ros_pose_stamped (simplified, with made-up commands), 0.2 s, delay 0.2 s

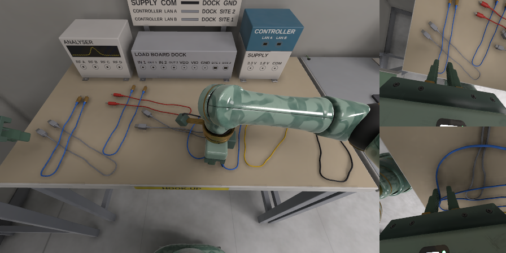R 378 -63 24, -1 -1 -100, 99 -11 0, 19. L 375 403 130, 40 0 -92, 1 -100 0, 20. Base. Head 0 54. Camera 152 0 472, 59 0 -80, 0 -100 0
right_pose: {position: {x: 0.3775, y: -0.0630, z: 0.0241}, orientation: {x: 0.746, y: 0.666, z: -0.004, w: 0.001}}
right_gripper: {position: 0.0194}
left_pose: {position: {x: 0.3754, y: 0.4032, z: 0.1304}, orientation: {x: -0.979, y: -0.004, z: -0.202, w: 0.001}}
left_gripper: {position: 0.0199}
base: {forward: 0.0000, left: 0.0000, turn_left: 0.000}
head: {pan: 0.000, tilt: 0.934}

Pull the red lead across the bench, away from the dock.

right_pose: {position: {x: 0.3783, y: -0.0628, z: 0.0608}, orientation: {x: 0.746, y: 0.666, z: -0.004, w: 0.001}}
base: {forward: -0.0002, left: 0.0000, turn_left: 0.000}
head: {pan: 0.000, tilt: 0.932}
